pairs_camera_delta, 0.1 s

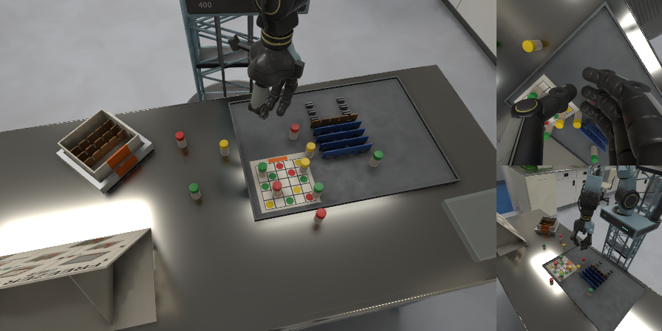R 44 -138 779, -5 56 82, 53 -69 50, 5, tips 0 -16 176, 30 13 178, 0 13 178, -30 13 178. Camera 1583, 0 -51 -86

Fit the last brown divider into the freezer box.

position x=+64 y=-6 z=+8 rotation rx=-1.0 ry=-8.1 rz=-13.3 grip=+1 thumb thumb_x=+0 thumb_y=+0 thumb_z=+0 index index_x=+0 index_y=+0 index_z=+0 middle middle_x=+0 middle_y=+0 middle_z=+0 ring ring_x=+0 ring_y=+0 ring_z=+0
